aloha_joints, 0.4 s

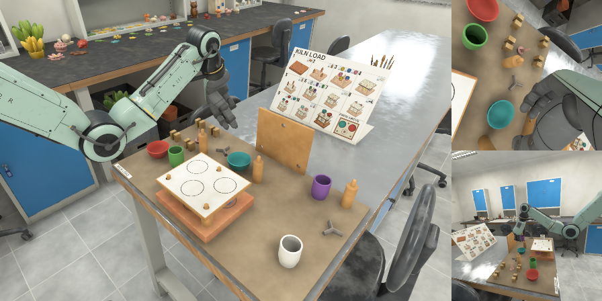R joints 1 34 90 2 -103 -79, 708 -39 192, 18 -57 -80, 36 80 -48, 40, tips 19 26 149, 30 86 150, 8 86 150, -13 49 80. Torso joints 753. Base. Camera 215 -606 645, 51 61 -60, 77 -64 0
[0.019, 0.585, 1.578, 0.034, -1.796, -1.375, 0.35, 0.019, 0.026, 0.149, 0.030, 0.086, 0.150, 0.008, 0.086, 0.150, -0.013, 0.049, 0.080, 0.753, 0.000, 0.000, 0.000]

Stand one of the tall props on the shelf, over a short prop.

[0.207, 0.704, 1.358, 0.315, -1.793, -1.324, 0.35, 0.019, 0.026, 0.149, 0.030, 0.086, 0.150, 0.008, 0.086, 0.150, -0.013, 0.049, 0.079, 0.753, 0.000, 0.000, 0.000]
